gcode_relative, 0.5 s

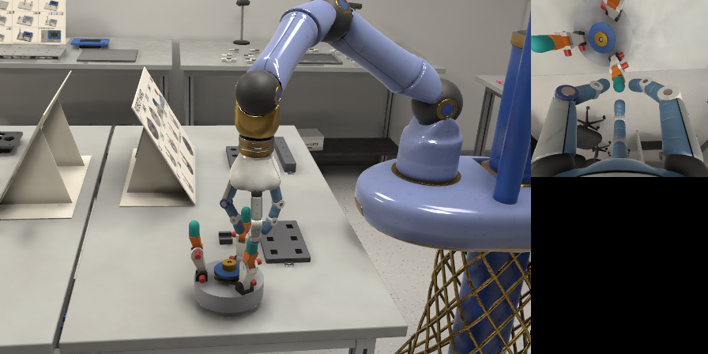R 508 309 1007, -1 0 -100, -84 54 0, 33, tips 0 -25 146, 21 12 146, -21 12 146. Base. Camera 648 1281 1526, -15 -91 -39, -99 14 4

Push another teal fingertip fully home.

G91 G1 X-0.1 Y0.4 Z-7.0
